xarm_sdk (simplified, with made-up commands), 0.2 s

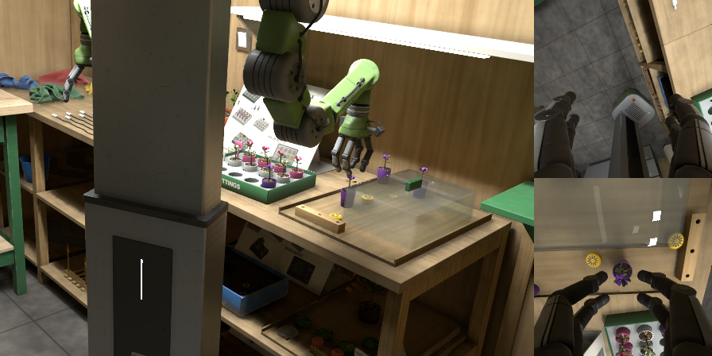R 437 -298 965, 0 0 -100, -89 46 0, 41, tips 18 -29 146, 18 28 147, -18 29 146, -18 -29 146. L 332 460 1076, 0 0 -100, 64 -77 0, 126, tips 18 74 147, 18 -74 147, -18 -74 147, -18 74 147. Base. Camera -1144 -560 1473, 90 29 -33, 33 -94 8
right.set_servo_cartesian([437.1, -297.9, 964.6, 179.9, 0.0, -117.5])
right.set_gripper_position(277)
right.move_thumb(18.4, -28.6, 146.4)
right.move_index(18.4, 28.5, 146.6)
right.move_middle(-18.4, 28.5, 146.4)
right.move_ring(-18.4, -28.7, 146.3)
left.set_servo_cartesian([332.4, 460.5, 1076.1, 180.0, 0.1, 39.9])
left.set_gripper_position(850)
left.move_thumb(18.4, 74.0, 146.6)
left.move_index(18.4, -74.1, 146.5)
left.move_middle(-18.4, -74.1, 146.5)
left.move_ring(-18.4, 74.1, 146.5)
base.move(0.0, 0.0, 0.0)

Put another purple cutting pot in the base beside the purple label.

right.set_servo_cartesian([438.2, -300.1, 962.2, 180.1, 0.0, -117.6])
right.set_gripper_position(275)
right.move_thumb(18.4, -27.9, 146.3)
right.move_index(18.4, 28.6, 146.6)
right.move_middle(-18.4, 27.9, 146.4)
right.move_ring(-18.4, -28.9, 146.3)
left.set_servo_cartesian([332.5, 460.5, 1076.0, 180.0, 0.1, 39.9])
base.move(0.1, -0.2, 0.0)
